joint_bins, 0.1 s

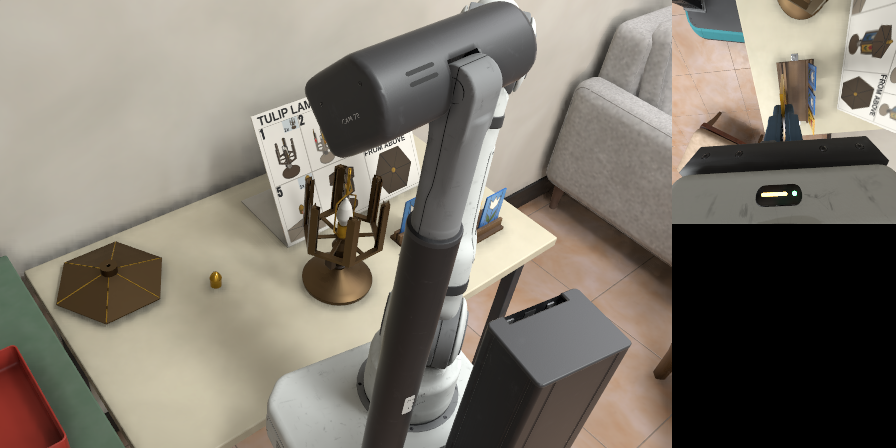R joints 42 13 108 0 59 37, 402 -311 1052, 0 0 -100, 98 18 0, 3. Torso joints 479. Base. Camera -429 477 1826, 63 -40 -67, -47 -88 8

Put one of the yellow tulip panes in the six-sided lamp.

124 121 129 128 134 132 8 128 128 128 128
